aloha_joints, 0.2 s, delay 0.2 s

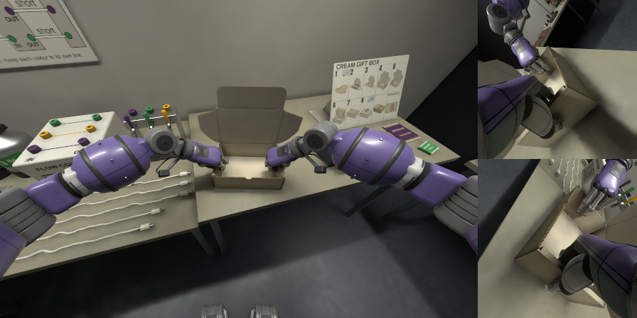R joints 78 47 -69 96 73 -55 -48, 521 -147 36, 27 -18 -94, 10 98 -16, 3, tips 14 34 126, 23 52 121, 7 53 120, -11 43 53. L joints 72 44 -62 95 85 -48 -63, 517 88 49, 34 -9 -94, 3 100 -9, 9, tips 15 -42 121, 23 -67 124, 5 -66 124, -10 -43 57. Torso joints 442. Base. Head 0 50. Camera 156 1 522, 65 0 -76, 0 -100 0
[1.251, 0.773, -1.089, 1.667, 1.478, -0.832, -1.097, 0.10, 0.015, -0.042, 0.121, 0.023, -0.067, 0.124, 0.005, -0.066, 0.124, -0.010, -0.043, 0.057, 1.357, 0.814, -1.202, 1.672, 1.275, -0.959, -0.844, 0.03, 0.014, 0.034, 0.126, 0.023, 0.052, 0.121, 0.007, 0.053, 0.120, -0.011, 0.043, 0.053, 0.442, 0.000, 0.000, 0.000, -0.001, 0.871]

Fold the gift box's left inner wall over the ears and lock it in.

[1.151, 0.787, -0.989, 1.605, 1.716, -0.774, -1.342, 0.01, 0.021, -0.074, 0.103, 0.021, -0.053, 0.120, 0.005, -0.047, 0.116, -0.011, -0.043, 0.056, 1.344, 0.795, -1.212, 1.631, 1.283, -0.950, -0.864, 0.00, 0.021, 0.084, 0.098, 0.021, 0.044, 0.118, 0.005, 0.044, 0.117, -0.010, 0.043, 0.057, 0.442, 0.000, 0.000, 0.000, 0.001, 0.870]
